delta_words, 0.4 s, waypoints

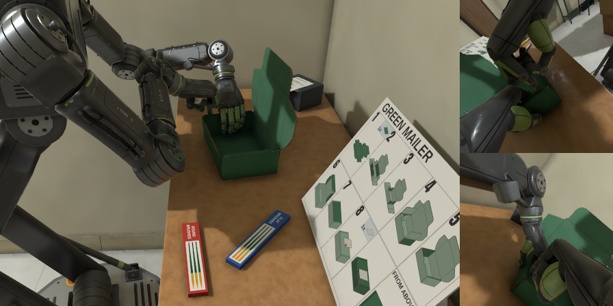R -46 540 1095, 31 94 15, 87 -34 36, 0, tips 21 44 80, 18 47 124, 6 44 75, -10 41 66, -22 39 60. L -7 601 1125, 2 100 -7, -23 7 97, 8, tips 14 -48 124, 21 -71 124, 5 -72 125, -12 -69 121, -27 -73 109. Base. Camera 1422, 1 52 85, 100 -2 0

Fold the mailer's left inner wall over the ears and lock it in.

R down 20 near 2 tipnear 2 tipleft 1t500500500i500501500m500500500r500500500l500500500 L right 1 down 1 tipaway 0 close 2t501503500i500500500m500500500r500501500l500500500 B500500500
